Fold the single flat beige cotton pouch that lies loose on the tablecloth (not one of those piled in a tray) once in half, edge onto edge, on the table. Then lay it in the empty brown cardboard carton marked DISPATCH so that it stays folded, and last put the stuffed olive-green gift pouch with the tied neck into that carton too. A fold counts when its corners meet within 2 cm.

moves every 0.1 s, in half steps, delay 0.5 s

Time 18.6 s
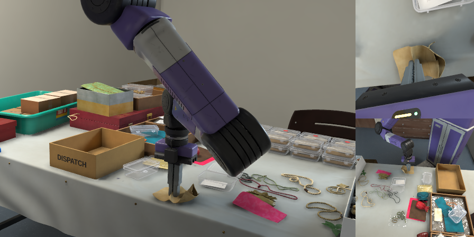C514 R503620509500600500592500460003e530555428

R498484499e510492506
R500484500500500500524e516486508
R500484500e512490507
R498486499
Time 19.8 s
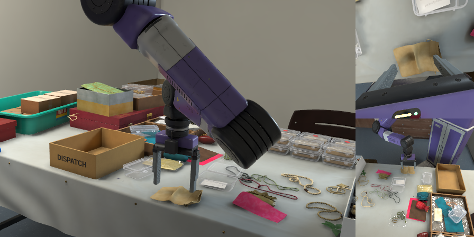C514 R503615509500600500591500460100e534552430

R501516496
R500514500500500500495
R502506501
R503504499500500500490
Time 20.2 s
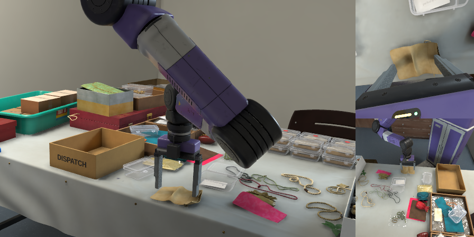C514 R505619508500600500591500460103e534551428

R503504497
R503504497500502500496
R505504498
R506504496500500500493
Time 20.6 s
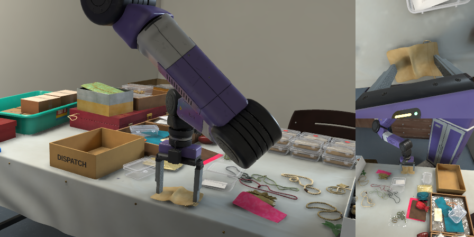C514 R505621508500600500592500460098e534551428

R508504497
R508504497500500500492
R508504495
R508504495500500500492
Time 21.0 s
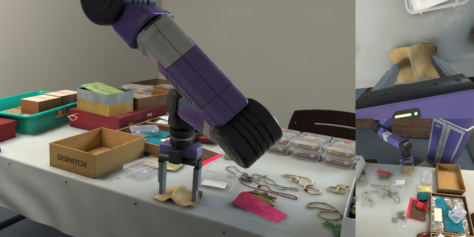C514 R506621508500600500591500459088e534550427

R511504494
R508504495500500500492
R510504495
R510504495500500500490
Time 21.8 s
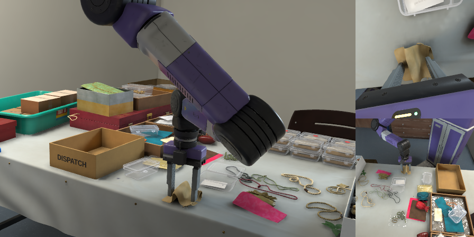C514 R509621506500600500591500460058e535548425

R510504495500500500500
R506504496500500500490
R506504496
R503504497500500500490
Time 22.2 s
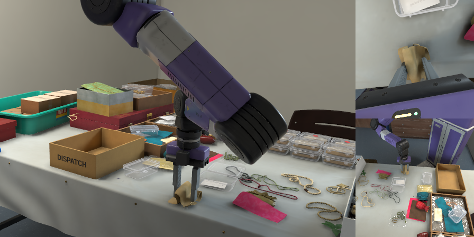C514 R511621505500600500591500459038e535547424

R506504496
R506504496498500499493e493504495
R506502496498500499493e495502496
R506500496500502500493
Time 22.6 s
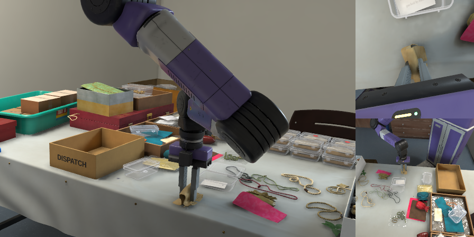C514 R513621505500600500591500459020e535546423

R508498497500502500494
R508496497499500497494
hold
hold
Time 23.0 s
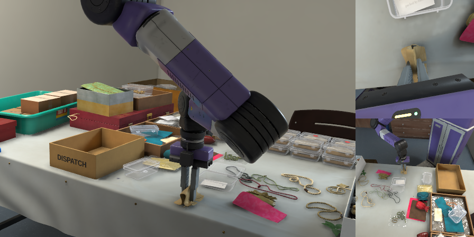C514 R513621504499600500591501460013e534546422

R500500500500500500500
hold
hold
hold
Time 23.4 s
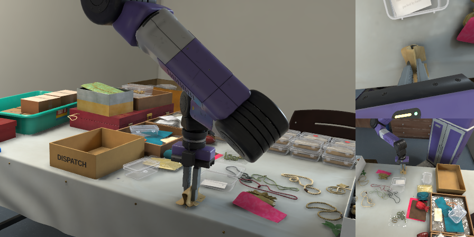C514 R514621504500600500591500459011e535545421

R498492499502500507500
R496484500505500515500
R493476502511500521500
R492472503513500527500
R492472503514500531500
R492474503515500534500
R493482502515500534500
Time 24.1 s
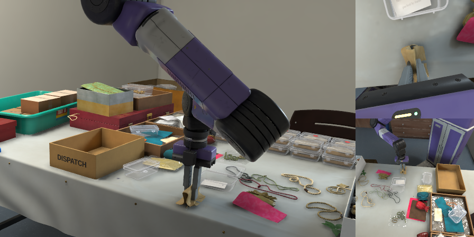C514 R514619504494600502591506459007e534544419

R495488502515500534500e477504476
R497492501515500534500e477512482
R497494501515500534500
R500496500516500532500
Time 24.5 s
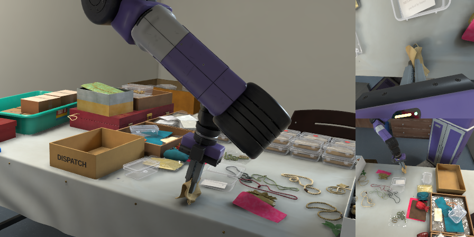C514 R512614504472595512587530461005e532540412

R502498501514500529500
R505502498511500521500
R511508494506500513500
R519516490502500507500
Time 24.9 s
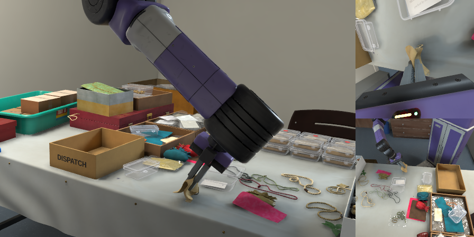C514 R512612505449583522576556466005e527542408

R526520489
R528518487
R528514487
R527512487
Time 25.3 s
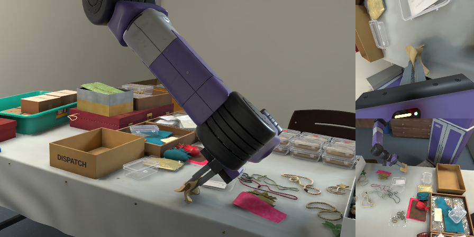C514 R513613504436571529565570471005e525545408

R523508490500500500517
R510500495
R495490502499500497531
R496488500499500497500
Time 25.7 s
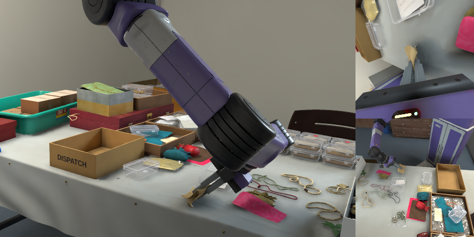C514 R520617501435570529564571471005e526545409

R508494495
R523494490
R536496484
R541496482
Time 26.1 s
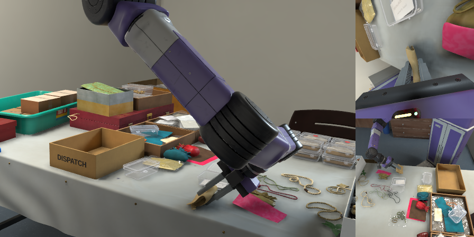C514 R521617501435570529564571471034e527544409

R541496482e507494505
R534494483498500495500
R526490489495500490500
R516480493491500479500
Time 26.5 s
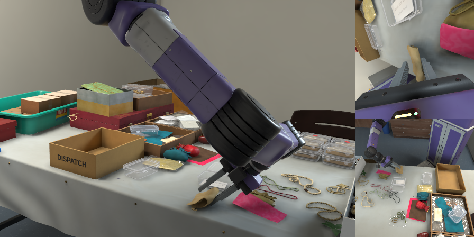C514 R526616498435571529565571471036e528543409

R508472497487500472500
R500476500486500469500
R496484500485500466503
R495492502485500466500
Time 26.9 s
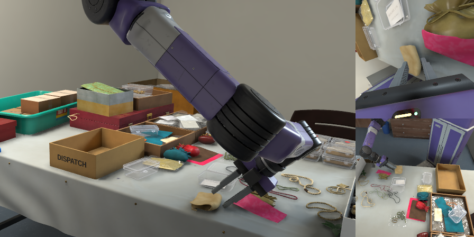C514 R534615495438573528567568470036e530540409

R495496502485500466504e511486500
R492498503485500466500
R490500503484500468500
R490500503486500469500
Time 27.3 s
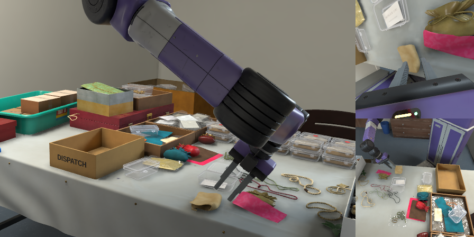C514 R535611494457588519581547464036e532532405

R490498505487500472500
R492498503490500477500
R495498502493500484503
R497498501497500492500
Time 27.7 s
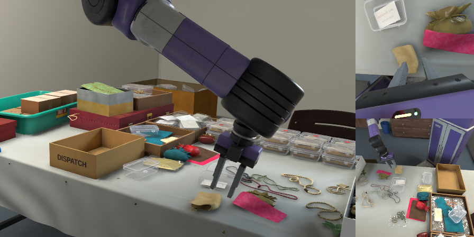C514 R534610495481598508589520460040e536529406

hold
hold
hold
hold
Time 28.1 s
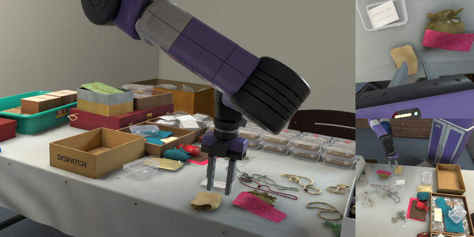C514 R532610496499600501591501459040e539530411

R496514500
R492528499500498500500
R494530500
R498528499
R498522499
R498518499
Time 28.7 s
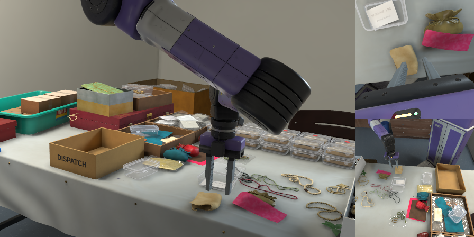C514 R532611496500600500591500459043e539530412

R500514500
R498510499500500500494
R496504500
R495504502498500499486
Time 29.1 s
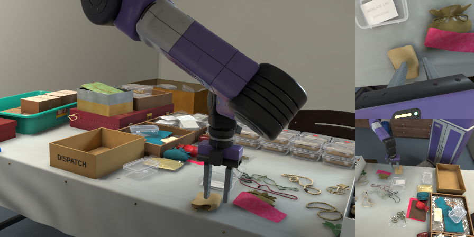C514 R531618496500600500592500460043e538533413

R492504503
R495502502501500498491
R490502503
R488504504498500499490
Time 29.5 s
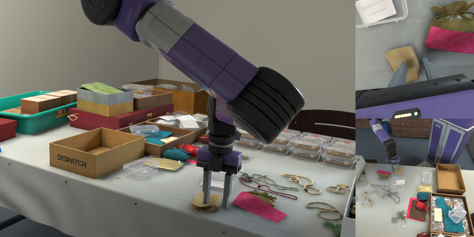C514 R531621496500600500592500460042e537534413

R487504506
R485504505500500500493
R485504505502500501493
R490504505
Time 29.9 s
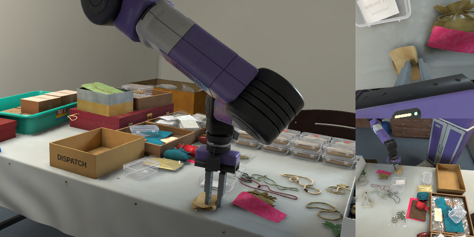C514 R530621496500600500592500460021e537535413

hold
R493498502
R493482502e498500499
R497462501e503490497
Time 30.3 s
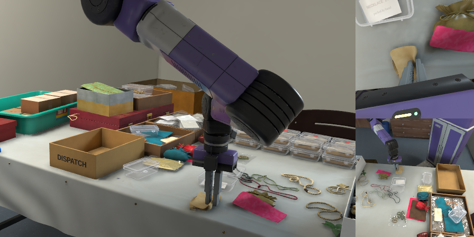C514 R528620497501600500592499460008e537536414

R500442500e511476498
R500432500e513474499
R498440499
R498456499
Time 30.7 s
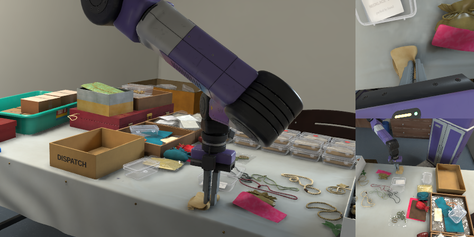C514 R527620497500600500592500460007e537536414

R500476500
hold
hold
hold
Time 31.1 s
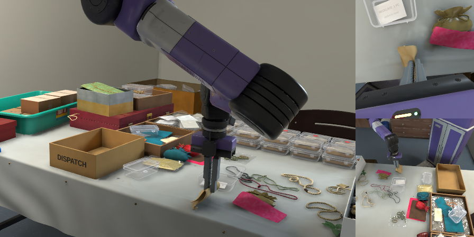C514 R527607498500600500592500460007e540531414

hold
R497498501
hold
hold
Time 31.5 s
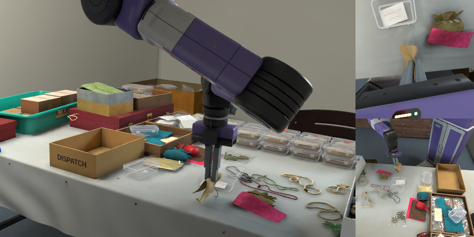C514 R527603498500600500592500460007e541530414

R498498499
hold
hold
hold
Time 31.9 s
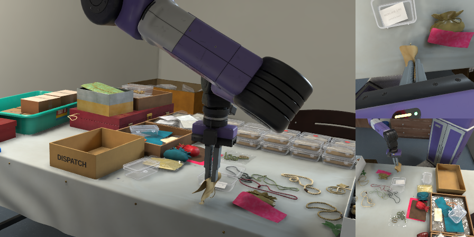C514 R527603498500600500592500460007e541530414

hold
hold
hold
hold
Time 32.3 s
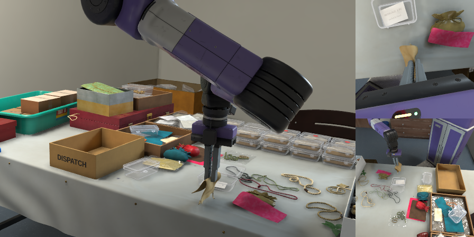C514 R527603498500600500592500460007e541530414

hold
hold
hold
hold
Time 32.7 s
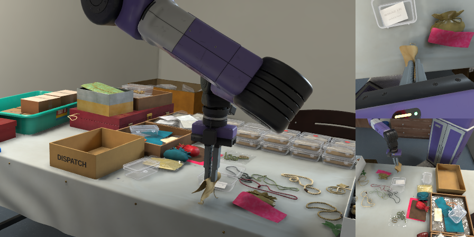C514 R527603498500600500592500460007e541530414

hold
hold
hold
hold
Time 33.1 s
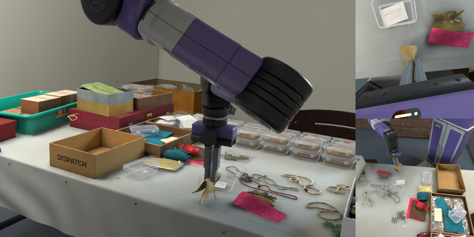C514 R527603498500600500592500460007e541530414

hold
hold
hold
hold
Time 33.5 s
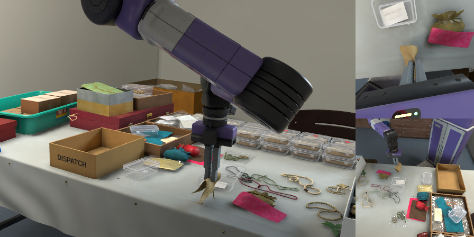C514 R527603498500600500592500460007e541530414

hold
hold
hold
hold
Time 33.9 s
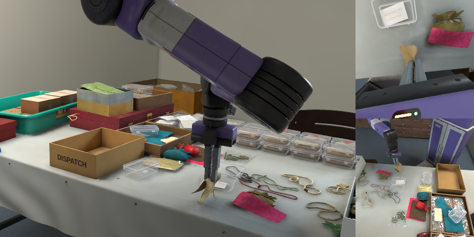C514 R527603498500600500592500460007e541530414

hold
hold
hold
hold
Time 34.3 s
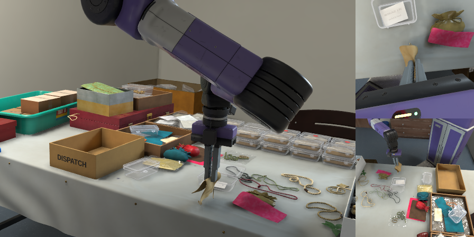C514 R527603498500600500592500460007e541530414

hold
hold
hold
hold
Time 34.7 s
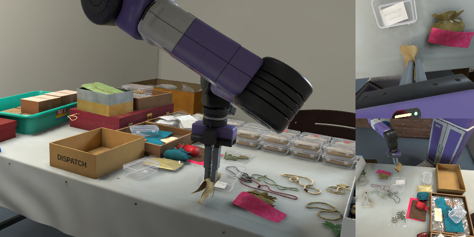C514 R527603498500600500592500460007e541530414

hold
hold
R498476499
R497452503500498500500
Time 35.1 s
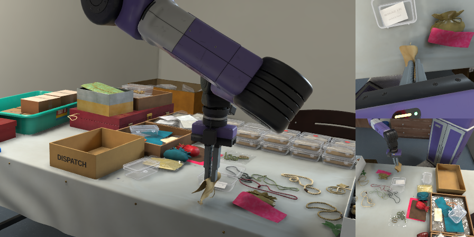C514 R527603498500600500592500460007e541530414

R483442517500494500500
R467444535500486500500
R453452550500476500500
R440462561497468501500
R431468568497464501500e557476629
